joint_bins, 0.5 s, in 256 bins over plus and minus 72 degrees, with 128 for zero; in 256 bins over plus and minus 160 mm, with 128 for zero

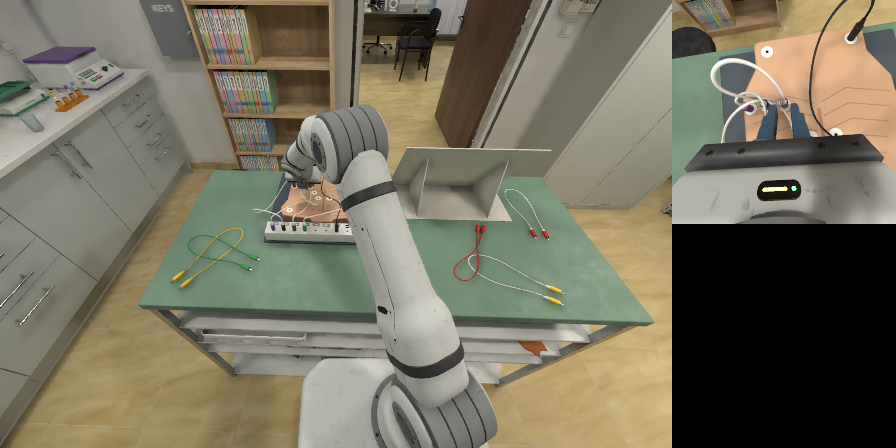R joints -25 46 85 -45 24 69, 748 248 85, 58 -5 -82, -10 -100 -1, 18. Torso joints 541. Base. Head 0 48. Camera 3 150 690, 67 0 -74, 0 -100 0

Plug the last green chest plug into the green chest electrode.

126 119 135 130 130 127 43 128 128 128 128 128 128
